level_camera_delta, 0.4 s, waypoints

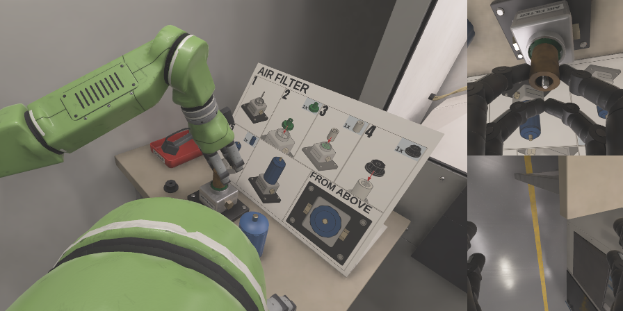R 47 340 90, 27 94 21, 73 -34 59, 126, tips 18 -74 147, 18 74 147, -18 74 147, -18 -74 147. L 14 351 445, 33 93 18, -47 0 88, 22, tips 19 18 146, 18 -20 146, -18 -6 142, -18 6 142. Base. Camera 1338, 5 58 81, 100 -8 0

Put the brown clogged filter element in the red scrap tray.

R500500500t500500500i500500500m500500500r500500500 L500447502500500500485t500486495i500520493m500506497r500494497 B500500500
